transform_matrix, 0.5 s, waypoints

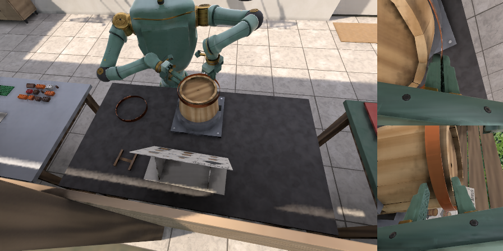R 455 58 226, 62 74 -25, 17 19 97, 36. L 463 236 229, -7 8 -99, -61 78 11, 2. Base. Camera 1195 76 943, -53 0 -85, 10 99 -6
right matrix: -0.767 0.168 0.619 0.455 0.641 0.192 0.743 0.058 0.006 0.967 -0.255 0.226; gripper: 0.036
left matrix: -0.787 -0.613 -0.072 0.463 -0.617 0.783 0.078 0.236 0.009 0.105 -0.994 0.229; gripper: 0.002
base: 0.000 0.000 0.000

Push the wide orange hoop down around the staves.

right matrix: -0.767 0.168 0.619 0.456 0.641 0.192 0.743 0.058 0.005 0.967 -0.255 0.226; gripper: 0.000
left matrix: -0.787 -0.613 -0.068 0.462 -0.617 0.784 0.074 0.235 0.008 0.100 -0.995 0.229; gripper: 0.000
